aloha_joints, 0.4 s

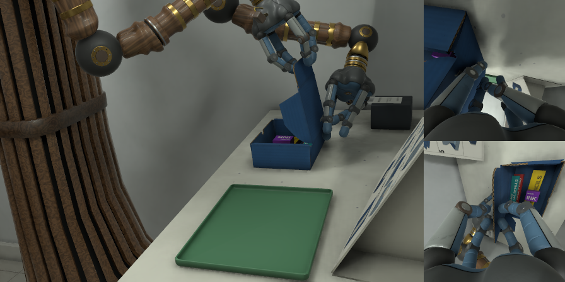R joints -45 11 6 108 -21 -96 -100, 617 78 1048, 50 -2 -87, -58 73 -35, 30, tips 0 -25 179, 26 0 179, 0 25 180, -25 0 179. L joints -5 33 18 46 29 -96 -143, 701 97 864, -18 -66 -73, 62 51 -60, 0, tips 0 -28 161, 32 -5 189, -1 -36 190, -24 -3 188. Torso joints 578. Base. Camera 837 -1153 1254, -35 89 -30, 94 34 -9
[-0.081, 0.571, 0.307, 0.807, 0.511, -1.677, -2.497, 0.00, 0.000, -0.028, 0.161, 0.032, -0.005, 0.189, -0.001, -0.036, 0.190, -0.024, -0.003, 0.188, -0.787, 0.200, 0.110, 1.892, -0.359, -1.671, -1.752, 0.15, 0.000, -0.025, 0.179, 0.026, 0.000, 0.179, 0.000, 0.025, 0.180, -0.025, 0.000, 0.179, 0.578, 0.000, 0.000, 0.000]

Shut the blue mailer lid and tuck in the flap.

[-0.082, 0.570, 0.307, 0.808, 0.511, -1.678, -2.496, 0.00, 0.000, -0.030, 0.159, 0.032, -0.005, 0.189, -0.001, -0.032, 0.190, -0.032, -0.003, 0.189, -0.786, 0.199, 0.110, 1.893, -0.357, -1.669, -1.756, 0.03, 0.000, -0.013, 0.176, 0.012, 0.000, 0.175, 0.000, 0.010, 0.174, -0.011, 0.000, 0.175, 0.578, 0.000, 0.000, 0.000]
